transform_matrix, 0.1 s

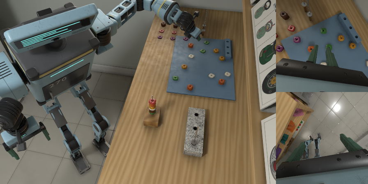R 431 -291 243, 0 0 -100, 0 -100 0, 110. L 279 765 106, 2 57 -82, 100 -3 0, 26. Base. Camera 1048 -246 1055, -53 38 -76, 62 78 -4
right matrix: 1.000 0.000 0.001 0.431 0.000 -1.000 0.000 -0.291 0.001 0.000 -1.000 0.243; gripper: 0.110
left matrix: 0.023 1.000 0.018 0.279 0.821 -0.029 0.570 0.765 0.570 0.001 -0.822 0.106; gripper: 0.026
base: 0.000 0.000 0.000

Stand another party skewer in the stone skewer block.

left matrix: -0.046 0.998 -0.035 0.249 0.816 0.058 0.575 0.809 0.576 -0.002 -0.817 0.106
